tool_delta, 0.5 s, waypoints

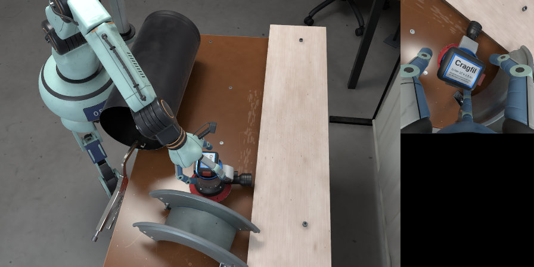R -57 956 572, 42 91 -4, -10 0 -100, 102, tips 0 -78 146, 47 27 147, -39 22 147. Camera 1065, -6 81 59, 100 8 0

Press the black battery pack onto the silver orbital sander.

R494500515500500500501t500500500i500500500m500500500
